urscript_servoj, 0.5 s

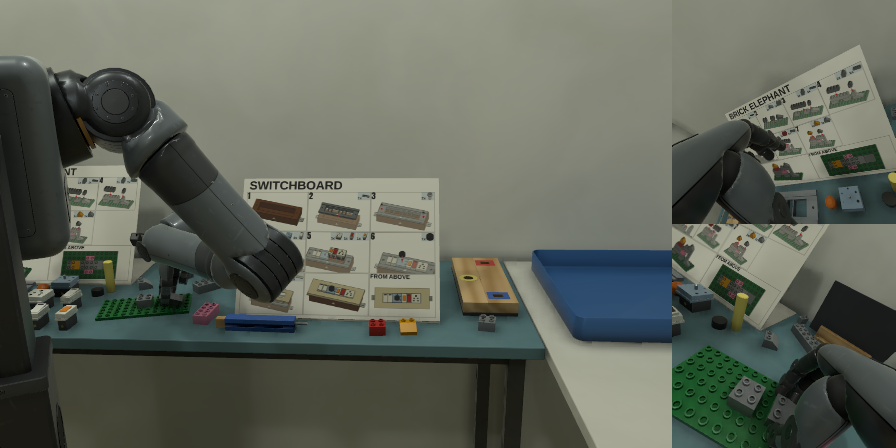R joints -20 38 -14 120 15 -48 46, 462 -294 788, 9 23 -97, 98 -22 4, 28, tips 16 24 123, 26 69 125, 6 68 124, -14 43 56. L joints 95 37 -79 82 -114 73 -109, 603 -59 1044, 0 0 -100, -100 0 0, 96, tips 17 13 122, 29 -106 123, 6 -107 125, -18 -107 121. Torso joints 672. Base. Camera -830 -177 1286, 89 -36 -27, -38 -92 -3
servoj([-0.3511, 0.6709, -0.2485, 2.0884, 0.2544, -0.8416, 0.7993]) # right
rq_move(180) # right
set_thumb([0.016, 0.024, 0.123]) # right
set_index([0.026, 0.069, 0.125]) # right
set_middle([0.006, 0.068, 0.124]) # right
set_ring([-0.014, 0.043, 0.056]) # right
servoj([1.6557, 0.6390, -1.3863, 1.4380, -1.9919, 1.2659, -1.9069]) # left
rq_move(0) # left
set_thumb([0.017, 0.013, 0.122]) # left
set_index([0.029, -0.106, 0.123]) # left
set_middle([0.006, -0.107, 0.125]) # left
set_ring([-0.018, -0.107, 0.121]) # left
set_torso([0.672])
set_base([0.000, 0.000, 0.0000])

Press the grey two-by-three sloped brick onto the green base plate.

servoj([-0.2800, 0.6680, -0.3262, 2.1277, 0.0727, -1.0697, 0.8253]) # right
rq_move(141) # right
set_thumb([0.017, 0.019, 0.123]) # right
set_index([0.026, 0.074, 0.125]) # right
set_middle([0.006, 0.075, 0.124]) # right
set_ring([-0.014, 0.041, 0.064]) # right
set_base([0.000, 0.000, 0.0005])
